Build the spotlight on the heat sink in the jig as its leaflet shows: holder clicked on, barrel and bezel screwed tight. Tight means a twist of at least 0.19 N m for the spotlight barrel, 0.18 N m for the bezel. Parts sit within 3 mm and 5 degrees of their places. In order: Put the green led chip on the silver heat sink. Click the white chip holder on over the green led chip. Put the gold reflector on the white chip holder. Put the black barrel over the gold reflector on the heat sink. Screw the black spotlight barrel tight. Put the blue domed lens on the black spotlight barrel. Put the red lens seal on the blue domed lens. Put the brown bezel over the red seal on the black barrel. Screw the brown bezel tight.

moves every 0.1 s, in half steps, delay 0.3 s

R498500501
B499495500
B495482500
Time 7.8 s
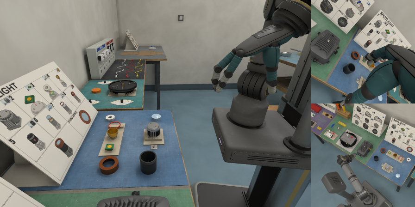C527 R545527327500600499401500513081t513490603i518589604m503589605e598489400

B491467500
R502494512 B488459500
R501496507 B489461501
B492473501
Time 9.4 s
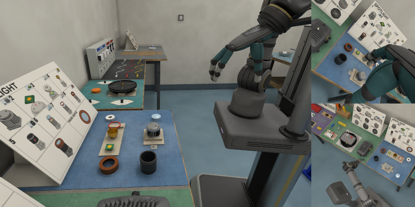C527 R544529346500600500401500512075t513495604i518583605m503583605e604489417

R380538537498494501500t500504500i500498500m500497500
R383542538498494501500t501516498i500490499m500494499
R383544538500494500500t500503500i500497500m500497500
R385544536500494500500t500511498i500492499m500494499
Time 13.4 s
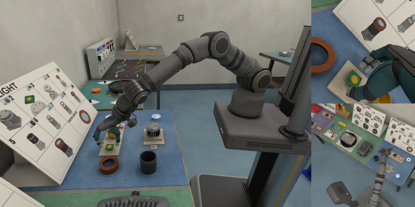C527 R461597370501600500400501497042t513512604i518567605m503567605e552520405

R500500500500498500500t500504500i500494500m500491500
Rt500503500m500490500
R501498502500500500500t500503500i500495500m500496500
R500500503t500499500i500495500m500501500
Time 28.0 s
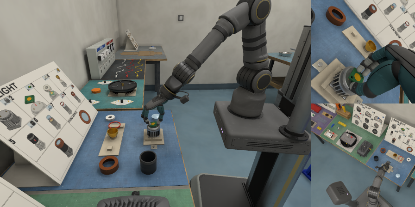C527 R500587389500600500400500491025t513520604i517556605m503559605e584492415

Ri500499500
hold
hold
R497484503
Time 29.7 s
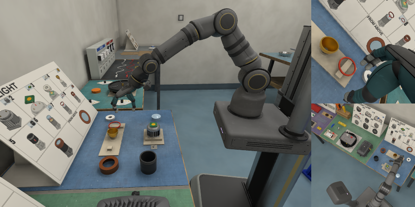C527 R467584410501600500400501491057t513504604i517574605m503574605e563504428

R456540532
R479538515
R494526505
hold
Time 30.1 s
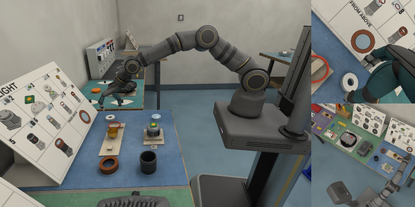C527 R450590422501600499400501492057t513504604i517574605m503574605e549521435

hold
R500500500
hold
R500502500
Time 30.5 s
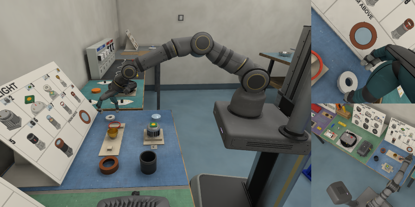C527 R448594423501600500400501492057t513504604i517574605m503574605e548523435

R500514500
R498528501
R498536501
R500534503t500503500i500497500m500497500
R500526503t500505500m500499500
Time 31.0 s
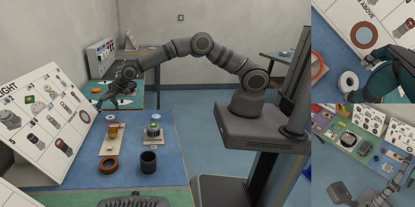C527 R448596423500600500400500492057t513504604i517574605m503574605e548524434

R498518501t501513500i500492500m500496500
R498508501t500504500i500496500m500496500
Rt500505500i500495500m500490500
Rt500503500i500495500m500495500
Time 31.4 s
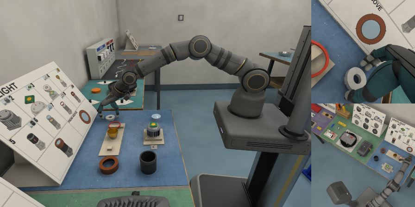C527 R448601423501600500400501492052t513507604i517571605m503573605e547526435

R501500502m500495500
Rt500501500i500499500m500499500
Rt500513498i500492499m500495499
Rt501523494i500486497m500492498
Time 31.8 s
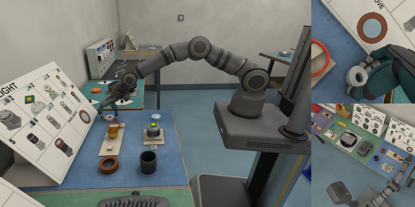C527 R448602423500600500400500492039t513513604i517565605m503565605e546527434

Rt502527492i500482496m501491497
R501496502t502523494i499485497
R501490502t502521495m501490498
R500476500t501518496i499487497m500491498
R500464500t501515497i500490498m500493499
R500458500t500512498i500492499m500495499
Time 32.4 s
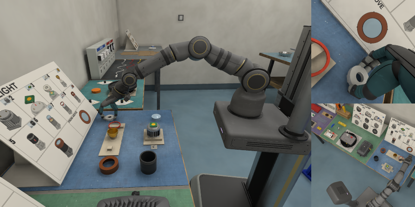C527 R448602423500600500400500492035t513516604i518563605m503564605e546527435

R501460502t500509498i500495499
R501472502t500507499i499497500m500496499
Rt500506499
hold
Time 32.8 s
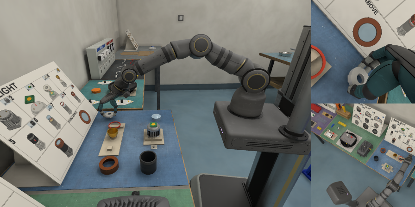C527 R448597423500600500400500492034t513516604i518562605m503564605e547525434

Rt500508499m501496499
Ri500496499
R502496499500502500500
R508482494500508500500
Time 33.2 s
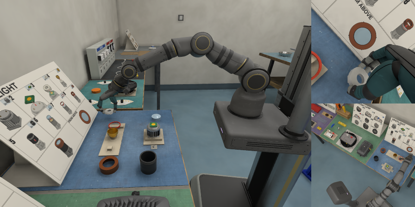C527 R448594423500600500400500492035t513515604i517563605m503564605e548523434

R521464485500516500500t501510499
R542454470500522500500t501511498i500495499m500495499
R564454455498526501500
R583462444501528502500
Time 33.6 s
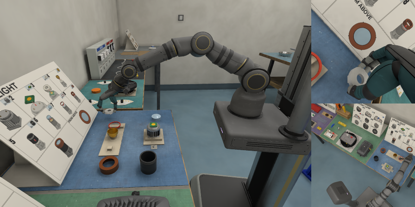C527 R449592423500600500400500494035t513515604i518562605m503564605e550520433

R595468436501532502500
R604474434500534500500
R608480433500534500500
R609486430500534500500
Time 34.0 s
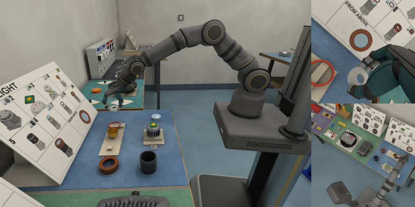C527 R458586416499600500400500508035t513515604i518562605m503564605e557510425

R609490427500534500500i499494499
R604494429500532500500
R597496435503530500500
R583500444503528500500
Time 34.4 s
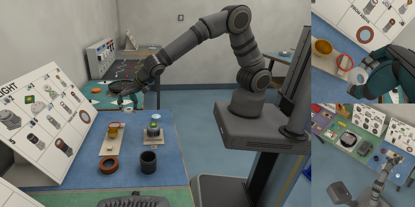C527 R479582402498600500405498530035t513515604i518562605m503564605e574497411

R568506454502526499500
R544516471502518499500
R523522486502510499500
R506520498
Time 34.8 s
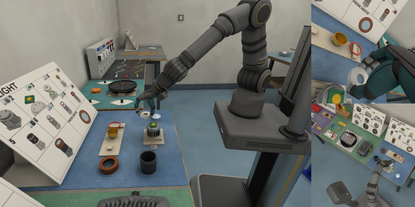C527 R494581392497600500411497545035t513515604i518562605m503564605e582494408

R500510500
hold
hold
hold
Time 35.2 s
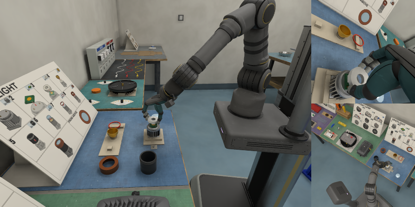C527 R499584388497600501415497552035t513515604i518562605m503564605e582495406

R500502500502500496500
R502504499503500495500e488504502
R500508500
R498508501503500497500
R498510501
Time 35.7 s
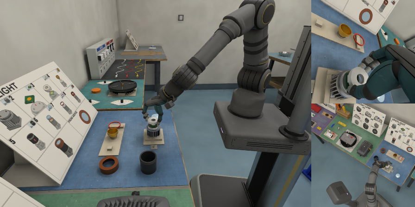C527 R499585388498600502415498552035t513515604i518562605m503564605e582495406

R500512500
R500510500
R498508501
R498506501
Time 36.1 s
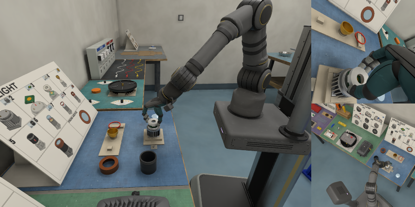C527 R499586388501600504415498552035t513515604i518562605m503564605e580496405

R498508501t499511498m501494498
Rt499512498
Rt500512498i500493499
R500502503t500513498
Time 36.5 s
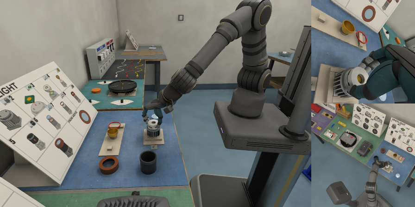C527 R499587388500600504415498552035t513515604i517562605m503564605e579496405

R498498501t500514498i500492499
R500496503
R500494503i499493499
Rt500512498i499494499m500494499
Rt500511498i499495499m500495499
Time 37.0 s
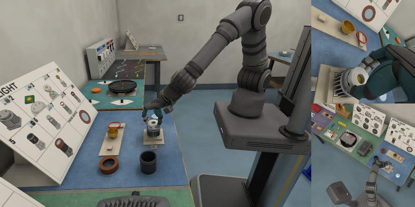C527 R499587388501600504415498552035t513515604i518562605m504563605e579496405

Rt500509498i500496499
Rt500508499
Rt500507499i500497500m501496499
Rt500510499i500495500m501495499
R498500501t501511498
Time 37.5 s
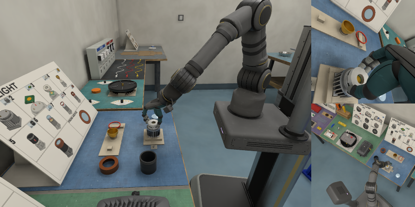C527 R499587388501600504415499552035t513515605i517562605m503564605e580496405

R498502501m500495499
Rt501509499i499496499
R498502501t500506499i499497499m500497499
Rt500502500i500499500m500499500
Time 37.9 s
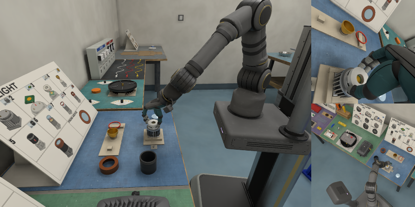C527 R499587388501600504415499552035t513515605i518562606m504564605e580496405

Rt500499500i500501500m500501500
Rt500499500i501502500m500502500
R501498502t500499500i500502500m500502500
R501486502t500498500i500503500m500503500
R498472501t500497500i500503500
R484464503498500501500t500492500i500509500m500508500
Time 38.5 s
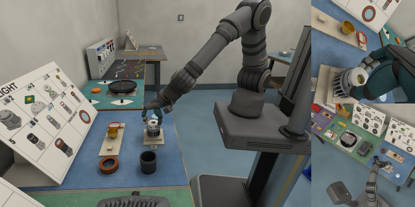C527 R499587388501600504415498552039t513513605i518564605m503565605e579496405

R463466502t500491500i500510500m500509500
R430478504497500500500
R403488503497500500500
R386498501
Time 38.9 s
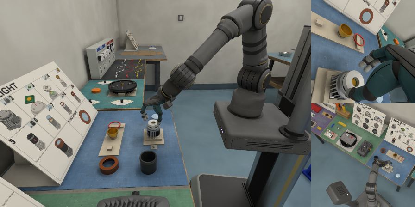C527 R497582388500600503415498552053t513507605i518572605m503573606e580496406

R382502499496500501500
R385508500
R391514500
R406522500497500503500
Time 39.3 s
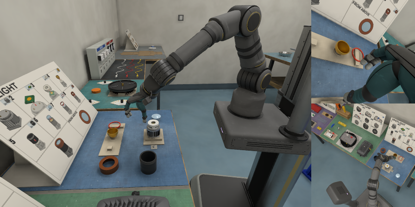C527 R481581388501600502415500553060t513503605i518576605m503576605e572500404

R425530500
R455534499
R479534499
R494522499
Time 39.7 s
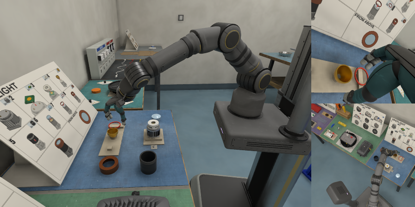C527 R463584387501600501415501553060t513503605i518576605m503576605e558513402

R498510501498500501500
hold
hold
hold
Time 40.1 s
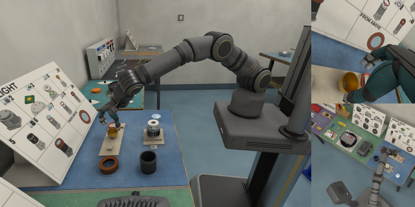C527 R459589387500600500415500553060t513503605i518576605m503576605e553519401

R503514503
R505526506
R507534505
R504530502t500502500i500497500m500497500
R503522500i500498500m500499500
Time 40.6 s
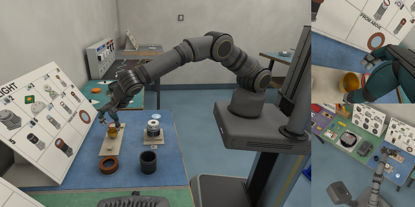C527 R459589387500600500415500553060t513503605i518576605m503576605e553519401

R501516502t500508500i500495500m500497499
R503508503500498500500t500504500m500496500
Rt500508500i500495500m500491500
R501498504t500503500i500495500m500495500
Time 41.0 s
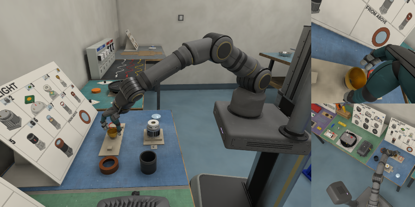C527 R460595387500600500415500553057t513505605i518574605m503574605e553521400

Rt500504500i500495500m500495500
Rt500503500i500495500m500496500
Rt500501500i500498500m500499500
Rt500509498i500494499m500497499
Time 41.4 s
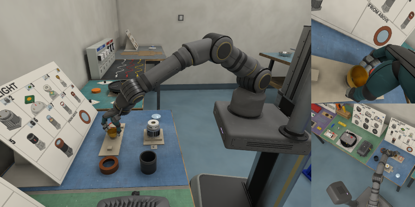C527 R460596387500600500415500552043t513511605i518568605m503567605e553521400

Rt501516497i499490498m500495499
R501496502t501516497i499489498
R501490502t501511498i499491499m500495499
R501478502t501509499i500493499
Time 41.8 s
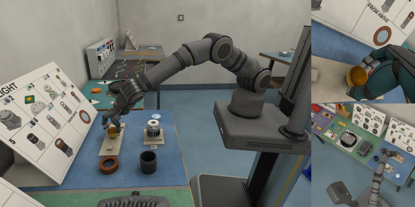C527 R460596387500600500415500552039t513514605i518565605m503565605e553521400

R501468502t500508499i500494499m500497499
R500458503t500506499i500495499
R498458501t500505500i500496500m500498500
R498470501i500497500
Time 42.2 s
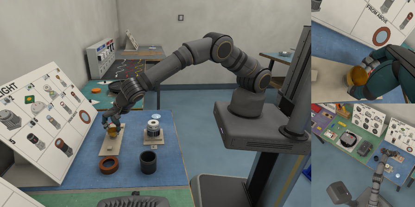C527 R460594387500600500415500552036t513515604i518564605m503564605e553519401

Rt500505500m500499500
R501494502t500504500
Ri500498500
Rt500503500
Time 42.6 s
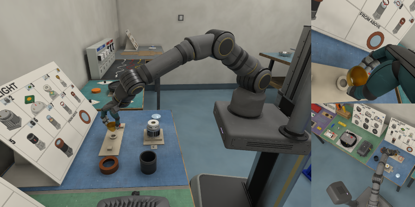C527 R460588387500600500415500552037t513514605i518564605m503564605e554518401

R501496502t500502499i500499500
R510482502m501500500
R524466501
R551454502t500505500i500497500m500499500
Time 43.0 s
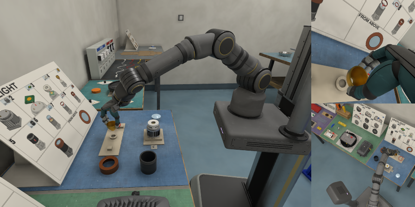C527 R460588387500600500415500552038t513514605i518564606m503564605e554517401

R576452504t501508499i499495499m500497499
R602456506t501509499i499494499
R616464508m500496499
R622474505t500507499i500495499m500497500
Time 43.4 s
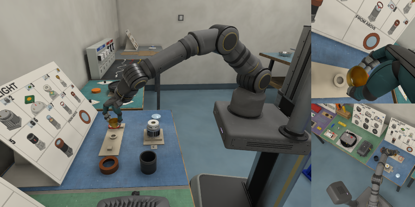C527 R465582387500600500415500552038t513514604i518564606m504564605e561509402

R619482505t500506499i500496499m500498500
R606490505t500505500
R588498505i500497500
R556512505t500505500
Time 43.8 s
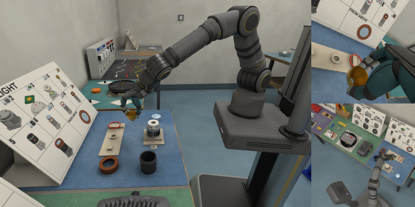C527 R483577388499600499414500552036t513514604i518563605m503563605e573499405

R528520503
R510520502t500504500i500498500m500499500
Rt500503500
hold
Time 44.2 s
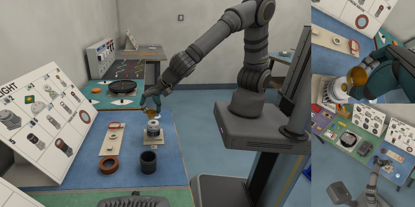C527 R499576389499600499414500552037t513514605i518563605m503563605e585493409

Rt500502500
Ri500499500
hold
hold
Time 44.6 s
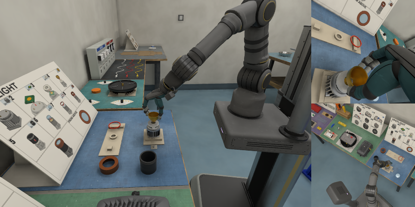C527 R500578389500600500415500552038t513513605i518564606m503564605e584493409

hold
R498500501
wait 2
R497500503
R496502501498500501500
R496506501
R497508503
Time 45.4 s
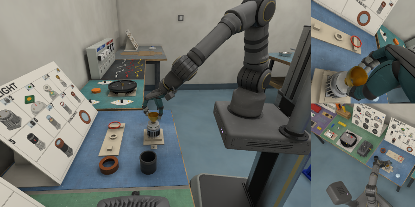C527 R500579389500600500415500552038t513513605i518564606m503564605e584493409

R500510503
R500508503
hold
R498502501
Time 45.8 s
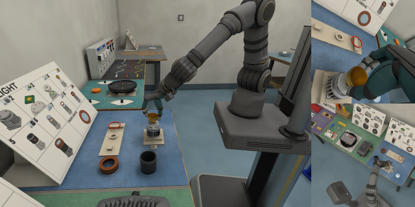C527 R499580389500600499415500552038t513513605i518564606m503564605e584494409

hold
hold
hold
R500502503
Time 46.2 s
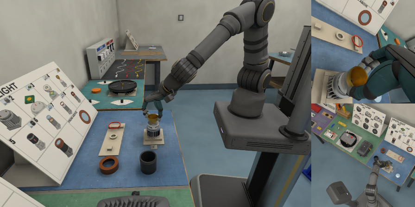C527 R499581389500600499415500552038t513513605i518564606m503564605e583494408

R500504503503500500500t500501500m500499500
Ri500499500m500499500
Rt500499500i500501500m500501500
Rt500499500i500502500m500502500
Rt500498500i500503500m500503500
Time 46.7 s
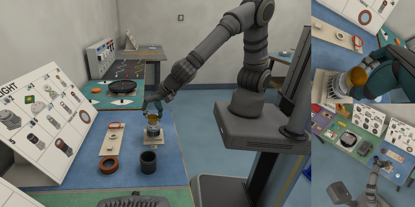C527 R499581389500600499415500552038t513513605i518564606m503564605e583494408

R500498500t500497500i500503500m500503500
R500496500t500495500i500507500m500506500
R500482500500498500500t500494500i500508500m500508500
R500468500500494500500t500499500i500503500m500503500
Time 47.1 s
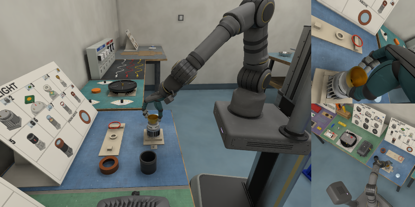C527 R499581389499600500415499552041t513511605i518565606m503565606e583494408

R499464496500478500500t500495500i500505500m500506500
R500470487499460498500t500492500i500508500m500509500
R499484474499444498500
R498492463500434500500t500495499
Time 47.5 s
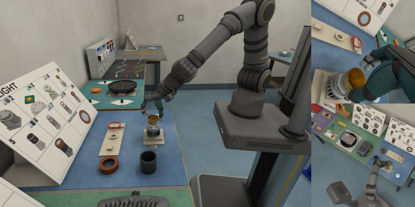C527 R499578388499600501413499550053t513507605i518572606m503572606e585493409

R497498456500426500500
R497500450499422498500
R496500449499416498500
R495502444497414500500
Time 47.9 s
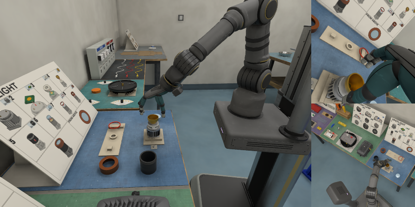C527 R499575385500600500403500524069t512499605i518580606m503580606e587492412

R492502444498410501500
R492504444498408501500
R491504442497406500500
R493504441497404500500
